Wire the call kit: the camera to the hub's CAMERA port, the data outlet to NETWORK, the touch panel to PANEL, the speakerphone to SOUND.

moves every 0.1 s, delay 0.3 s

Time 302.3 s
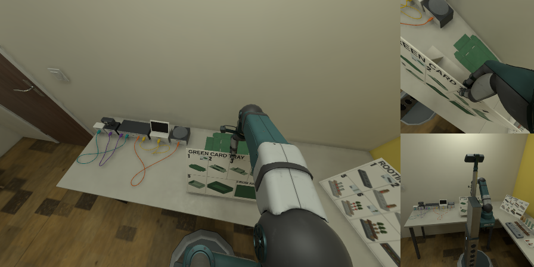C554 R535644324490579440513561578000t516539624i521550626m504552624e528558248 E600554

B427500500
B429500500
B432500500
B437500500
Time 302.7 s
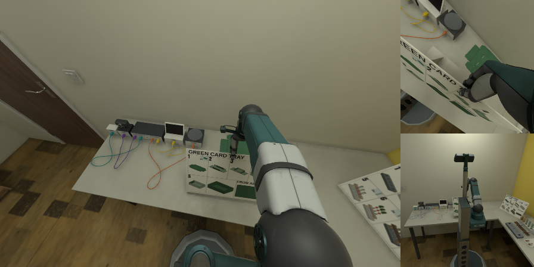C554 R535644324490579440513561578000t516539624i521551626m504552624e529558248 E600554

B443500500
B451500500
B460500500
B470500500
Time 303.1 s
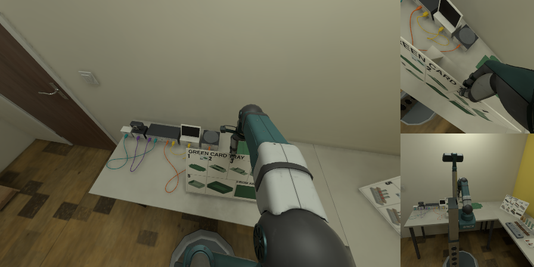C554 R535644324490579440513561578000t516539624i521551626m504552624e526558248 E600554

B480500500
hold
hold
hold
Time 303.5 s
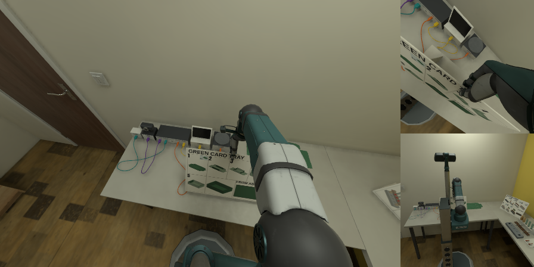C554 R535644324490579440514561578000t516539624i521550626m504552624e529558247 E600554

hold
hold
hold
hold
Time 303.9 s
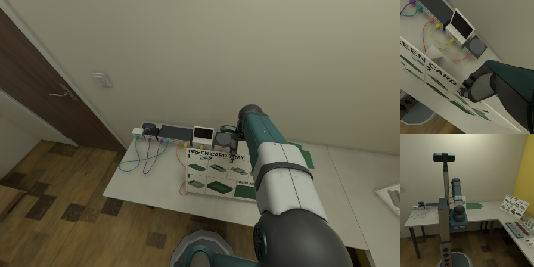C554 R535644324490579440513561578000t516539624i521551626m504552624e528558248 E600554

R499501505
R497503512
R496505519500500500500
R496507522
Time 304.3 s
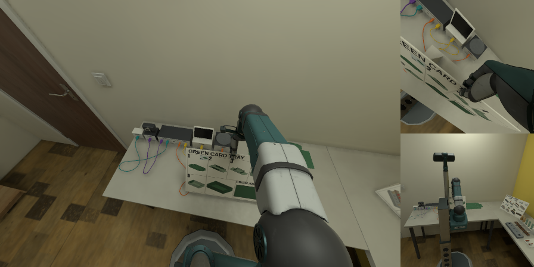C554 R535644324490579440513561578000t516539624i521550626m504552624e528558248 E600554

R497511517t505531484i497476487m501495498
R498514511
R499515505
R499514503
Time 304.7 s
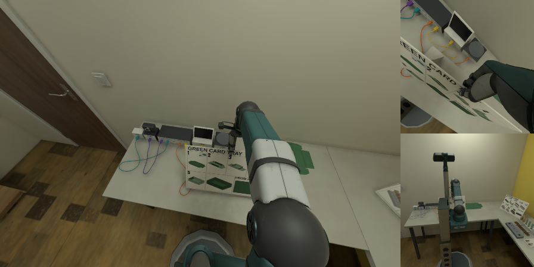C554 R534646330490579440513561578000t516539624i521551626m504552624e528564253 E600554

R500512502
R500509504
R501506506
R501504507
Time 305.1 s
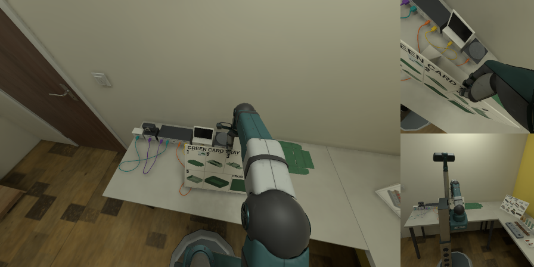C554 R533652334490579440513561578000t516539624i522550625m504552625e528569257 E600554

R502503506
R502502504
R501500502
hold
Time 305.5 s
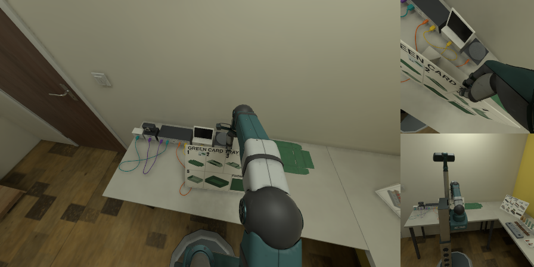C554 R533655336490579440513561578000t516539624i522550625m504552625e529572259 E600554

hold
R500500499501500500500t504524489i497482491m500495498
Rt501508497i499494497m500498499
Rt500499500i500501500m500501500
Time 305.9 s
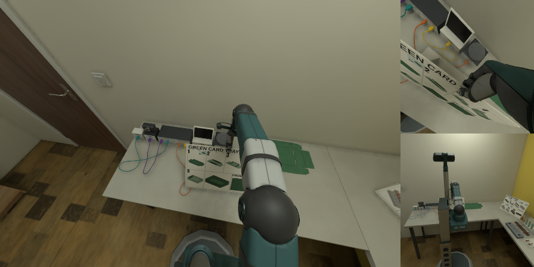C554 R534656337490579440513561578000t516539624i522550625m504552625e529574260 E600554

R500500500t500497500i500503500m500504500
Rt500496500i500505500m500505500
Rt500484500i500520500m500515500
Rt500476500i500529499m500521500
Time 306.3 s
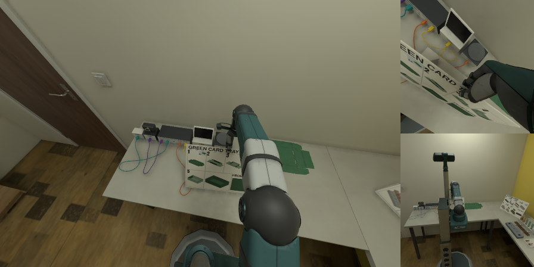C554 R534656337490580441514560579001t515537624i522552626m504553625e529574259 E600554

Rt500482500i499523499
Ri499511500m500513501
hold
Rm500504500
